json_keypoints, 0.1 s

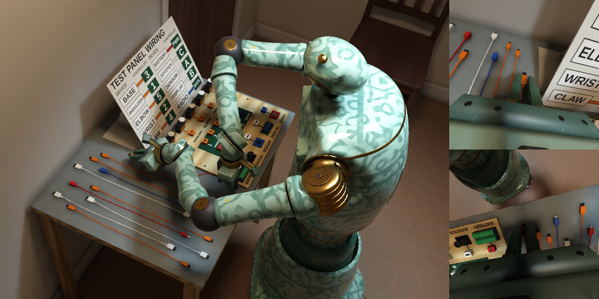R 326 61 82, -12 5 -99, 27 96 1, 12. L 663 -22 46, 77 -26 -58, -30 -95 3, 12. Base. Camera 304 1072 1433, 4 -65 -76, -98 -17 9
{"right": {"points": [341.4, 55.1, 200.5, 322.1, 45.4, 81.4, 330.8, 76.1, 81.7]}, "left": {"points": [570.8, 9.4, 116.1, 658.6, -37.1, 47.0, 668.0, -6.5, 45.8]}, "base": [0.0, 0.0, 0.000]}

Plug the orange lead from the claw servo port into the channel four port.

{"right": {"points": [343.8, 46.9, 228.4, 333.4, 40.3, 108.6, 339.0, 60.0, 108.7]}, "left": {"points": [564.6, 51.6, 152.3, 653.6, 12.3, 81.4, 656.5, 31.8, 77.1]}}
